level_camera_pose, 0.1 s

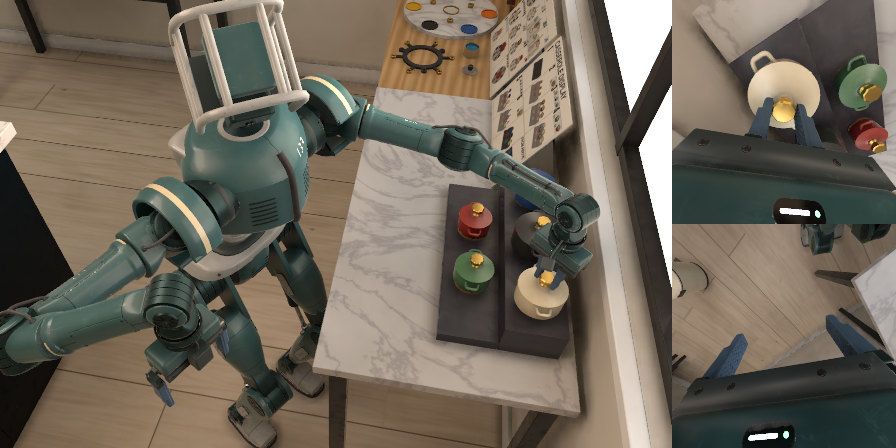R -224 891 459, 0 100 0, 63 0 78, 110. L 464 1030 754, 0 100 0, -62 0 79, 31. Base. Camera 1216, 1 75 66, 100 -1 0
R444723365500600500563500578110 L616758439500600500438500579031 B500500500

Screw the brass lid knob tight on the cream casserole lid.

L616759439500600500482500598000
